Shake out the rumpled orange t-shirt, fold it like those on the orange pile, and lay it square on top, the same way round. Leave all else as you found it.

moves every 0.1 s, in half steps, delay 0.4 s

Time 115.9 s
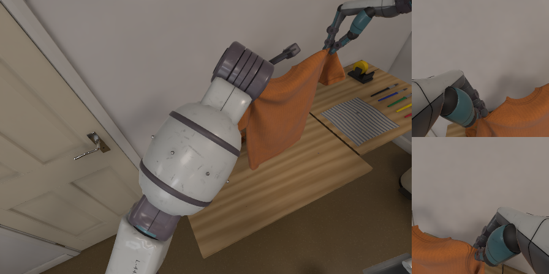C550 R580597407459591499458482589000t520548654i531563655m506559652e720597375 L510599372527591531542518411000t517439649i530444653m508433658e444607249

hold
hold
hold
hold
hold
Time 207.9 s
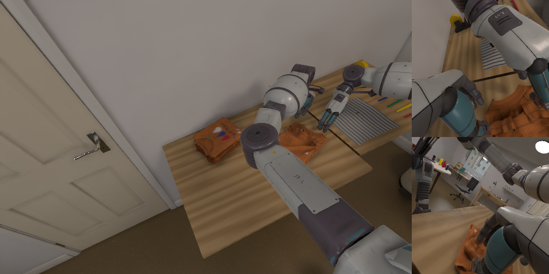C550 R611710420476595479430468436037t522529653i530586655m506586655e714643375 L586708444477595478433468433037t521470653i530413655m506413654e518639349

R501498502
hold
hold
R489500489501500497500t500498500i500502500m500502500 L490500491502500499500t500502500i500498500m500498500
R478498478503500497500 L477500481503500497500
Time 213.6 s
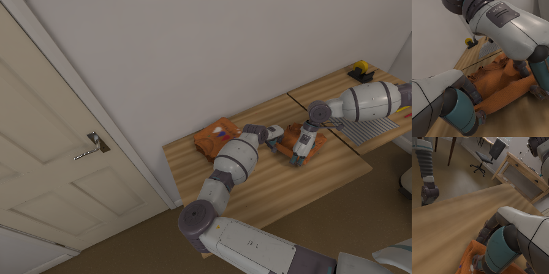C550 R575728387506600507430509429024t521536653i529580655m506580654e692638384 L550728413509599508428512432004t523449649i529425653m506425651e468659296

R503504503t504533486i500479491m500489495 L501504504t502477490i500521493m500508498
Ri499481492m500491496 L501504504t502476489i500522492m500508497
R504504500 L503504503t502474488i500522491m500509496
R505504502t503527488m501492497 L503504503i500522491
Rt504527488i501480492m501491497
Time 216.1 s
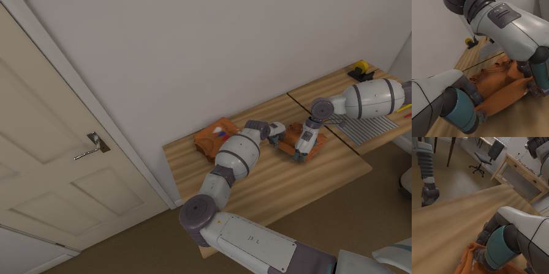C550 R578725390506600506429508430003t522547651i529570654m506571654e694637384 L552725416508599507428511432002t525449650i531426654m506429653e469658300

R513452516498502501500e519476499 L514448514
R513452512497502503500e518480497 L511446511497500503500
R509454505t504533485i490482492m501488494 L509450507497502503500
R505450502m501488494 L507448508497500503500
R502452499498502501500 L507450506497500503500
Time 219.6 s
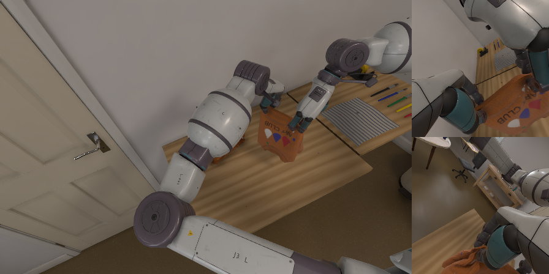C550 R558650373488599513424500435000t515549652i530567654m505571655e693601386 L532650400488598513427500431001t525450650i531426654m505430653e454620289

R500500500502502499500
hold
hold
hold
hold
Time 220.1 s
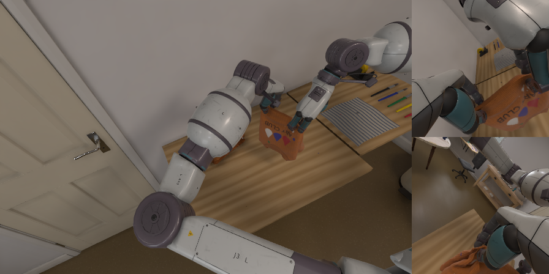C550 R557650373488599513424499435000t515549652i530567654m505571655e693601386 L532649400488599512427500431001t525450650i531426654m505430653e453620289

hold
hold
hold
hold
hold
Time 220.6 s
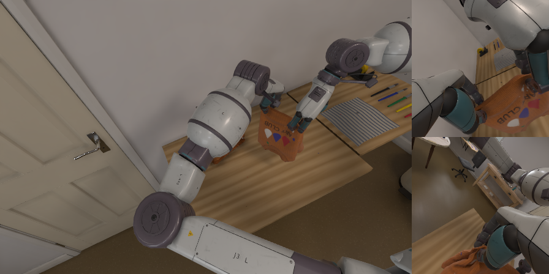C550 R558650373489598513423500436000t515549652i530567654m505571655e693600386 L532649400488599512427500431001t525450650i531426654m505430653e453620289

hold
hold
hold
hold
hold
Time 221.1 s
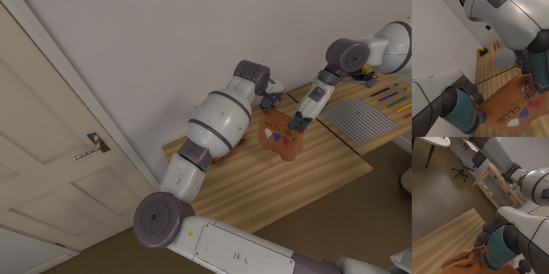C550 R557650373489598513423500436000t515549652i530567654m505571655e693600386 L532649400488599512427500431001t525450650i531426654m505430653e453620289

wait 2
B503502500
B510509500
B520517500
B528524501
B532527501
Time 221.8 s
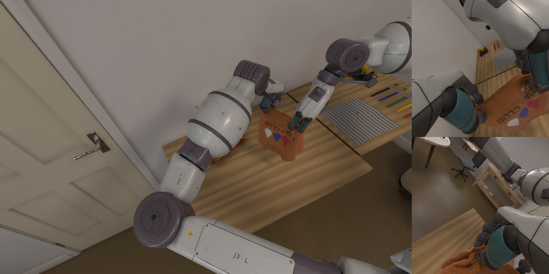C550 R557650373489598513423500436000t515549652i530567654m505571655e693600386 L532649400488599512427500431001t525450650i531426654m505430653e453620289

R491504506 B530526501
B524521501
B513512500
hold
hold
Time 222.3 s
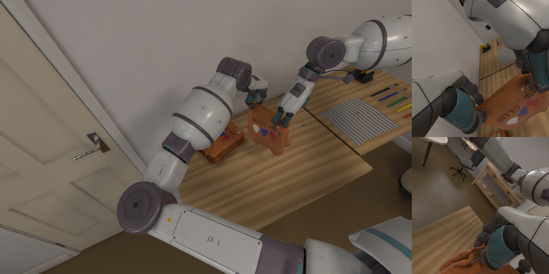C550 R543650382489598513424500436000t515549652i530567654m505571655e681600394 L518650409488599512427500431001t525450650i531426654m505430653e442620296

hold
hold
hold
hold
hold
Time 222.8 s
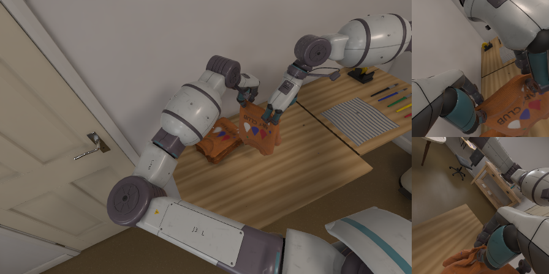C550 R539649385489598513424500436000t515549652i530567654m505571655e673600399 L513649412488599512427500431001t525449650i531426654m505430653e434620301

hold
hold
hold
hold
hold
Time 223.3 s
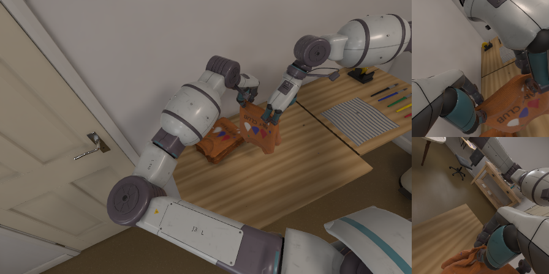C550 R538650386489598513424500436000t515549652i530567654m505571655e674600399 L513650412488599512427500431001t525449650i531426654m505430653e434620301

hold
hold
hold
hold
hold
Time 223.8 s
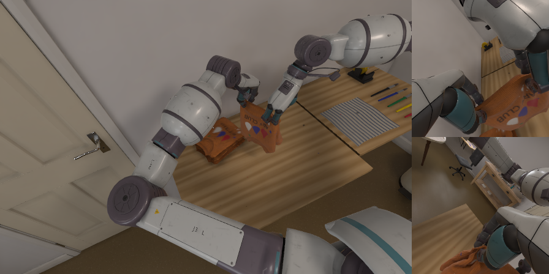C550 R538650386489598513424500436000t515549652i530567654m505571655e674600399 L513650412488599512427500431001t525449650i531426654m505430653e434620301

hold
hold
hold
hold
hold
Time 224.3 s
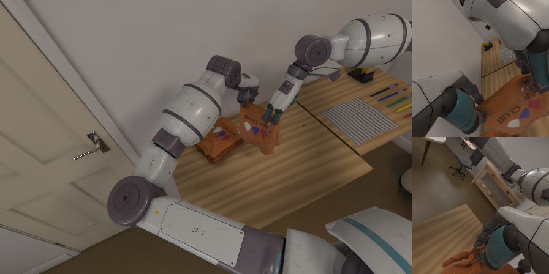C550 R538650386489598513424500436000t515549652i530567654m505571655e674600399 L513649412488599512427500431001t525449650i531426654m505430653e434620301

hold
hold
hold
hold
hold
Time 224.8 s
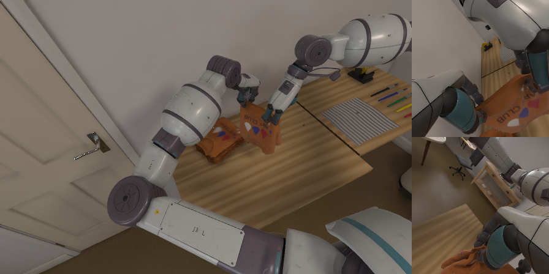C550 R538650386489598513424500436000t515549652i530567654m505571655e674600399 L513649412488599512427500431001t525449650i531426654m505430653e434620301

hold
hold
R484500498 L487500499
R468500496500502500500 L471502497
R454500493 L455502494500502500500
R445500487502504499500e452488509 L446502494
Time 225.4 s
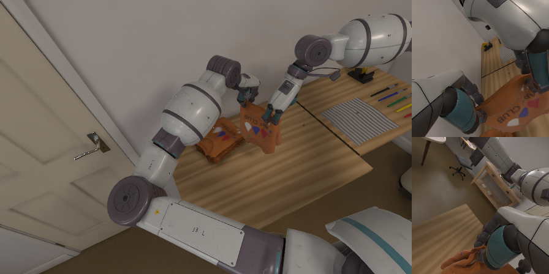C550 R538650386489598513424500436000t515549652i530567654m505571655e674600399 L513649412488599512427500431001t525449650i531426654m505430653e434620301

R436500487503504501500e443484508 L436500496500502500500
R428498486501504502500e434484507 L429500496503502501500
R419500485501504502500e425488506 L424500494503502501500
R413504483503506501500e418492505 L420504493501502502500
R410504486e419494502 L419502492501502502500
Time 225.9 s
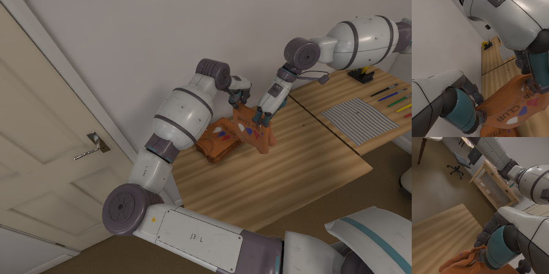C550 R528650384489598514422501437000t515549652i530567654m505571655e665600400 L503650411488599512427500432001t525449650i531426654m505430653e432621296

R412500490501504504500e419490498 L419502492501502502500
R414500489501504504500e421490495 L421500491501504502500
R416500489503504503500e422492493 L419502492
R421504491e425498491 L423502496501502502500
R429504494503502503500 L426500504
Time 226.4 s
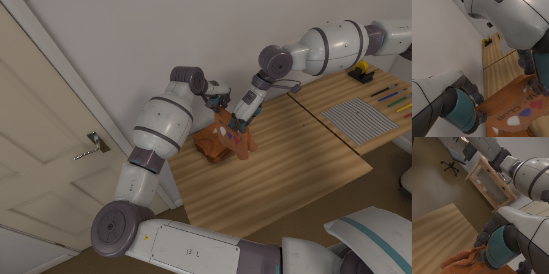C550 R506650380489598515420501440000t515549652i530567654m505571655e645597401 L483650409487598514425500434001t525449650i531426654m505430653e429621286

R435506500 L434504507501502502500
R436504506 L436506508501502504500
R434504512503500503500e438506486 L434504512503502503500
R429508511e439504483 L428508514503502503500
R429508511504500505500 L426510515
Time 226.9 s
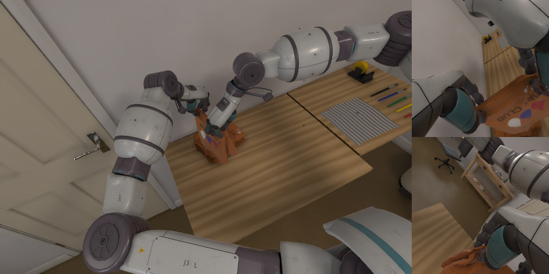C550 R485651378489598517418500442000t515549652i530567654m505571655e624595399 L462651408487598515424500435001t525449650i531426654m505430653e427621279

R430510513 L430512513501502504500e501498508
R433510516505500502500 L436510513503502503500
R439512516505500502500 L441508513503502503500
R445510513e452510478 L449512512
R453510512503500503500 L457514511501500504500
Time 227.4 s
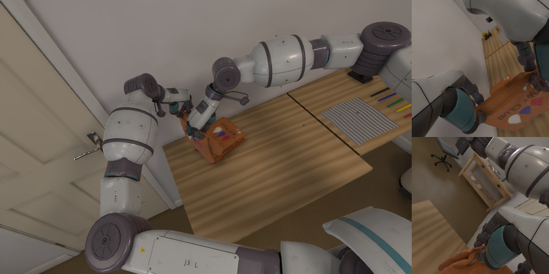C550 R467653380487597518418500442000t515549652i530567654m505571655e607598395 L444653411486597517422500437001t525449650i532426654m505430653e427622279

R467510509 L469514508
R481514506 L480514504
R492512507 L491512504
R500514506 L500514504
R507516506 L507516506
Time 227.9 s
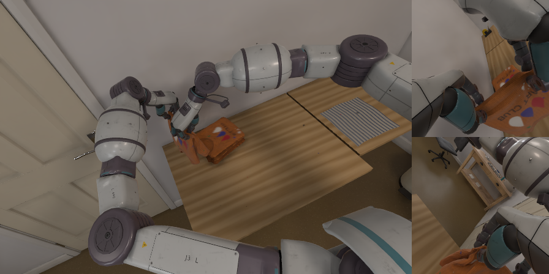C550 R452656384486597520419500442000t515549652i530567654m505571655e592602389 L430656414484597520421500438001t525449650i532426654m505430653e428622282

R512518508501500502500 L511518506
R513518510 L512518508
R513520512 L514518509
R516518513e516504509 L516516513
R519516516501500502500 L516516513501502502500
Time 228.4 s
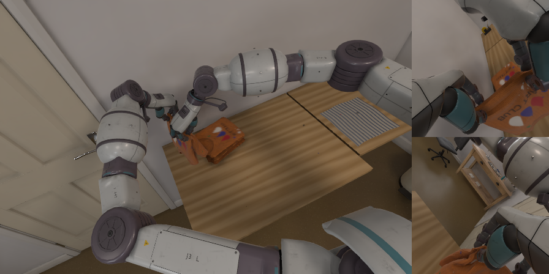C550 R451660386485597521418500442000t515549652i530567654m505571655e590605388 L429660416484597520422499438001t525449650i532426654m505430653e428624283

R522514517499500503500 L520514518
R525514520498500505500 L525512520500502504500e506498519
R530514522498500505500 L529514523498502505500e507496523
R533514523498500505500 L530512522498502505500
R532514522498502505500 L532516522498502505500
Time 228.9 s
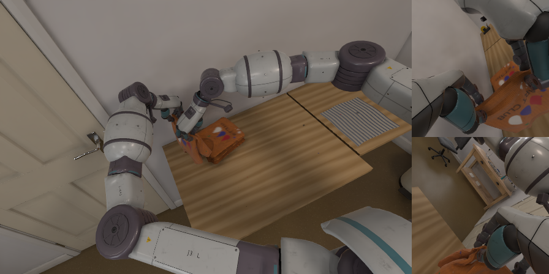C550 R455664389484596521418499442000t515549652i530567654m505571655e594607391 L432665419483597520421499439001t525449650i532426654m505430653e429626285

R530514520498500505500 L532516522499502507500
R527516519498500505500 L530518522499500507500
R527520519498500505500e532520511 L530520522498500505500
R527522519498500505500e536520509 L531524524498502505500
R530524522496500506500e536526509 L531526524498502505500
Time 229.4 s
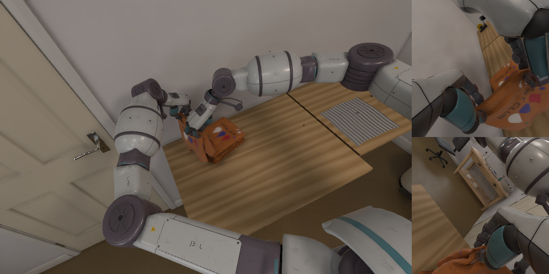C550 R463668395480596519418494443000t515549652i530567654m505571655e604612395 L440668425479596518420494440001t525449650i532426654m505430653e431626291

R531528524496500506500 L533528523498502505500
R533530528498500505500 L535530523496502506500
R535532527498500505500 L535532523497502508500
R535530527499500507500 L535532523499502507500
R536530524499500507500 L533528523498502505500
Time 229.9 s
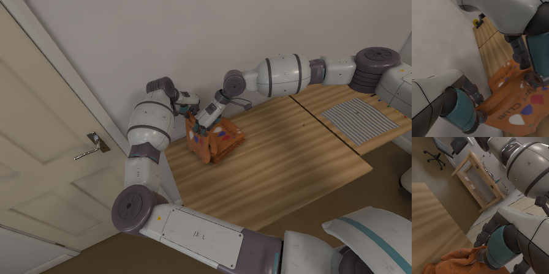C550 R470674400475595517419489443000t515549652i530567654m505571656e613618398 L448674431475595516420489441001t525449650i532426654m505430653e434628298

R536530524498500505500e540530503 L533528523498502505500
R536534524498502505500e538528502 L534528525499502507500e516500530
R533534523496502506500e537532500 L533530523499502507500
R530532522496500506500 L529526523498502505500
R528528521498500505500 L530532520498502505500t501471487
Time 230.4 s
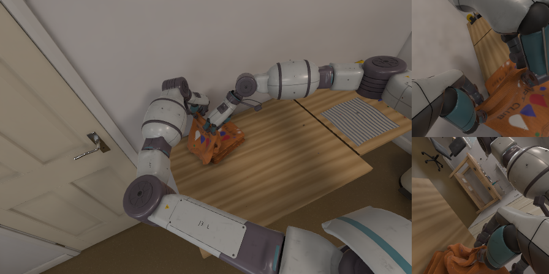C550 R479682407469594515420483443000t515549652i530567654m505571656e624628400 L457682437470594514420483443001t525450651i531426654m505430653e438631306

R530528520499500507500 L530530520499502507500
R532528522499500507500 L534528521499502507500
R535534523498500505500 L536528520499502507500i498525490
R536532524499502507500e535528495 L537530522499502507500m501509497
R536534524499502507500e534532493 L533534523499502507500i497525490
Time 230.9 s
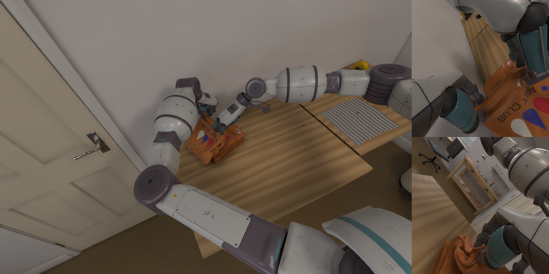C550 R487690413465593513420477444000t515549652i530567654m505572656e633637400 L465690443465593513420477444001t525449651i532426654m505430653e442632314

R535532527499500507500e530536490 L533532523499504507500t500471486m501509496
R531532524496500506500m502484492 L532530522499504507500t500471486i495526489
R530530520498500505500 L530524520499502507500
R526526516498500505500 L525524518498502505500m501506497
R522520513500502504500 L522522517500502504500
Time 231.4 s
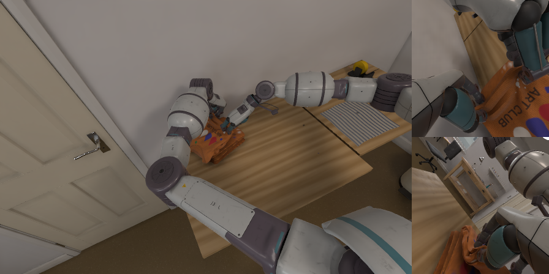C550 R496698419459591511422472445000t515549651i530567654m505572656e642646398 L473698449459591512421471446000t526449651i533426655m506433652e448635322

R517514510500502504500 L518518512500502504500t501470486
R512510508 L512512508
R506506504 L504506505
hold
hold
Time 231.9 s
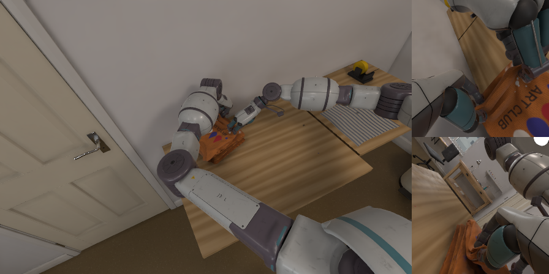C550 R502705424455589510423467446000t515550651i530567654m505572656e648655395 L480705454455589511421467448000t525449651i534426655m506434652e454637329

R500500500
hold
hold
hold
R503502503 L503502503e502492506
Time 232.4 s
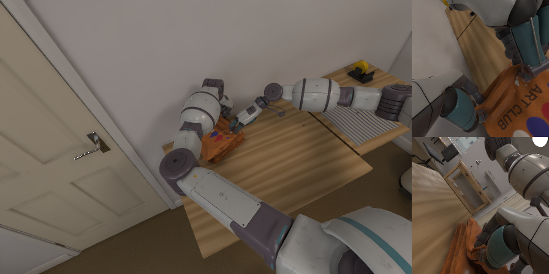C550 R503706425454588510423466446000t515550651i530567654m505572656e649656394 L481706455454588511421466449000t526448651i534426655m506434652e456638330

R506504504498500501500 L509504505498500501500
R511508506499500503500 L514508509
R516510509499500503500 L517512510499502503500
R518510512499500503500 L518514512499502503500
R518510512e510506498 L519512514499502503500
R518514512499500503500e510506498 L516512513499502503500
R519512514 L513510512
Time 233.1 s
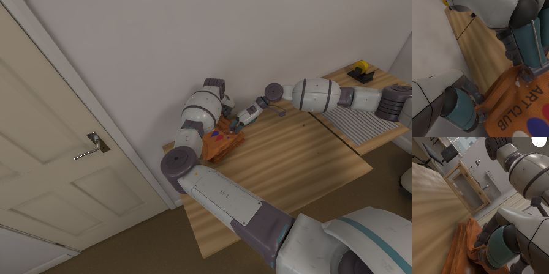C550 R504707426454588509423465446000t515550651i530567654m505572656e650657394 L483707456454588511421465449000t526448651i534426655m506434652e457637332

R516510509498500501500 L512508508
R510506504 L509506505499500503500
R505502502 L503504503
hold
hold
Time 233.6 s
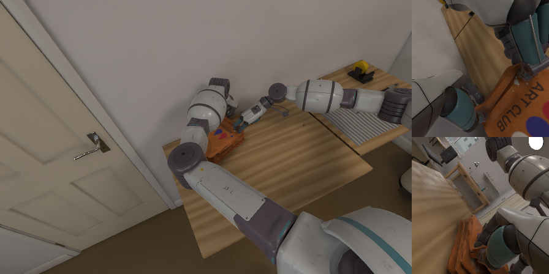C550 R509710429452587508424463446000t515550651i530567654m505572656e653660393 L487710459453587510421463450000t526448651i534426655m506434652e462639336

hold
R500500500
Rt511533485m501484492
Rt509522491i499486493m501491494 Lt499482492i496517493m500500499
Rt507499499i499504499m501504498 L501500502t497504500i497501498m500489502
Rt507483502i499517500m501513499 Lt496519502i497490500m500482503
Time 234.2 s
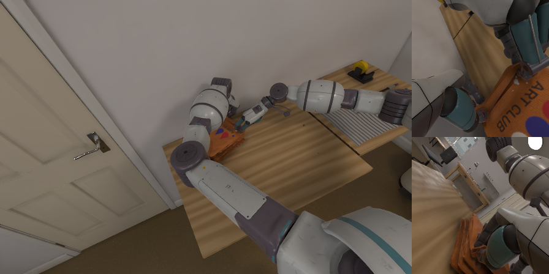C550 R510711430452587508424463446000t515550651i530567654m505572656e654660393 L488711459452587510422462450000t526448651i534426655m506434652e463639338

Rt507479502i499518500m500513499 Lt497522502i498488499m500482502
Rt504479502i500517500m500511500 Lt497522502i498487500m500487501
Rt501491500i500507500m500504500 Lt499509501i499495500m500496500
Rt500499500i500501500 Lt500501500
Rm500499500 Li500502500m500502500
Rt499502500i500498500
hold
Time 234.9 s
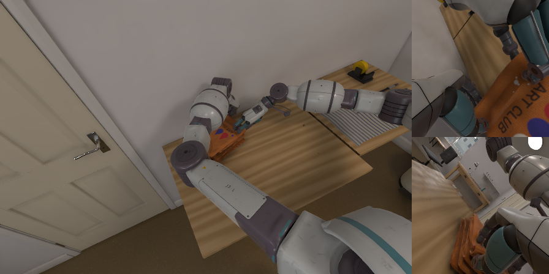C550 R511711430452587508424463447034t522531653i530585654m506585654e654660393 L488711460452587510422462451034t521469653i530415654m506414654e463639338

Ri500501500
R501500502t500504500i500499500m500499500
Rt501508499i500497500m500498500
Rt501509498i500495499m500497499
Rt500497500i500500501m500501500 L503500501
Rt499494501i500502501
R503498501i500503501 L505498502
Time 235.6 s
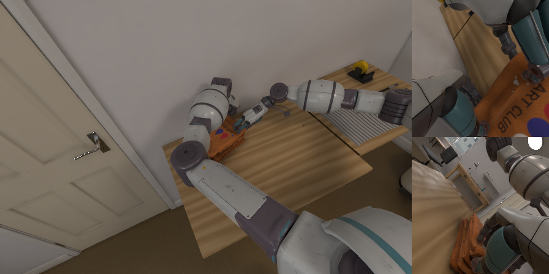C550 R511711430452587508424463447034t522532653i530586654m506585654e654660393 L488711460452587510422462451035t521470653i529414654m506414654e463639338

R505498502 L508498503
R510496504 L513496506
R516496507 L516494507
R519494510 L517494506
R519494510 L517494506
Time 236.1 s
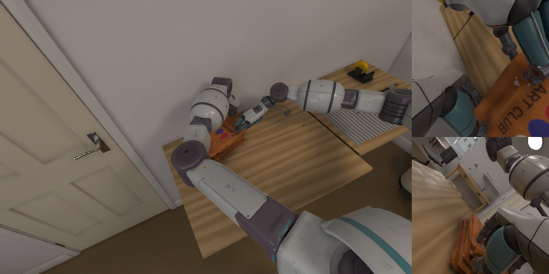C550 R511710430452587508424463447034t521531653i530585655m506586654e654660393 L489711460452587510422462451035t521470653i529414654m506414654e463639338

R520494507 L517492506
R519490505 L517486506
R522480500 L520480503
R522468496e527480504 L523470499
R524458495e530474505 L524460495
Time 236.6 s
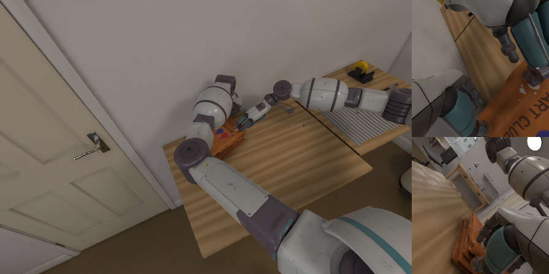C550 R515709432452587508424463447035t521531653i530586655m506586654e657660392 L493709462452587510422462451035t521470653i529414654m506414654e465639340

R524454495e530474505 L523456493
R519460493e525480503 L519460494
R514470497e518484501 L516470496499500498500
R506482500 L508482499
hold
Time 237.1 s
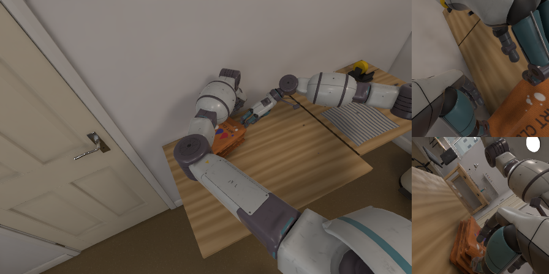C550 R521701432452587508424463447035t521531653i530586655m506586654e663656393 L499702462452587510422462451035t521470653i529414654m506414654e466636341

hold
hold
R506492493t500499500i500501500m500501500 L495488493t500502500i500498500m500497500
R512484487t500495500i500504500m500505500 L491476484t500506500i500494500m500494500
R518472480502500499500t500492500i500508500m500508500 L487460473t500509500i500491500m500491500e473476481
